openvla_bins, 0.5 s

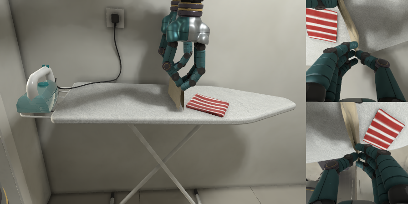R 113 -82 771, -5 90 43, 100 7 -4, 0, tips 0 -10 229, 37 6 232, 0 17 236, -37 6 232. L 103 -181 951, -5 90 43, -96 -17 24, 0, tips 0 9 229, 37 -8 233, 0 -18 236, -37 -8 233. Camera 1262, 7 -90 -43

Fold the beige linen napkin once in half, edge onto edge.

103 141 133 128 128 128 0 128 128 128 128 128 128 128 128 128 128 128 128 102 142 134 128 128 128 0 128 128 128 128 128 128 128 128 128 128 128 128
